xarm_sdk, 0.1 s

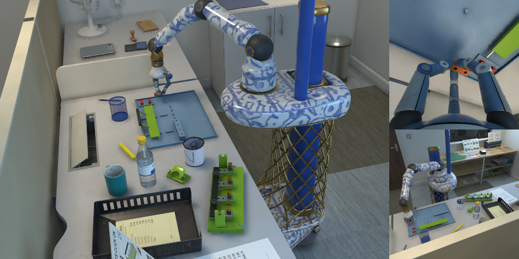R 428 -431 54, -1 0 -100, 100 1 -1, 11, tips 0 -11 146, 12 7 146, -13 7 146. Base. Camera 635 1588 1106, -15 -83 -54, -97 22 -6
arm.set_servo_cartesian([427.7, -431.4, 53.9, -179.6, -0.1, 90.3])
arm.set_gripper_position(64)
arm.move_thumb(0.0, -11.1, 145.9)
arm.move_index(11.9, 6.8, 146.3)
arm.move_middle(-13.3, 7.5, 146.1)
base.move(0.0, 0.0, 0.0)

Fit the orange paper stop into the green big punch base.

arm.set_servo_cartesian([427.7, -431.5, 62.6, -179.6, -0.1, 90.3])
arm.set_gripper_position(0)
arm.move_thumb(0.0, -3.7, 142.4)
arm.move_index(0.5, 1.2, 140.3)
arm.move_middle(-2.8, 1.7, 140.2)
base.move(0.1, -0.1, 0.0)
